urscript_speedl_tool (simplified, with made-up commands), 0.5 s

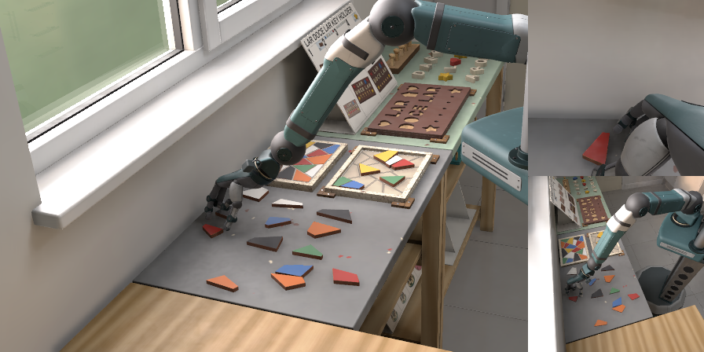R -170 838 1504, -41 84 -35, -64 0 77, 35, tips 15 12 124, 15 81 126, 6 44 75. Base. Camera 866, -4 44 90, 100 8 0

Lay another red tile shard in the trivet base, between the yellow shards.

speedl(in_tool([-0.009, 0.004, 0.010, 0.00, 0.00, 0.00]), a=5)
rq_move(161)
set_thumb([0.000, 0.000, 0.000])
set_index([0.000, 0.000, 0.000])
set_middle([0.000, 0.000, 0.000])
set_base([0.000, 0.000, 0.000])
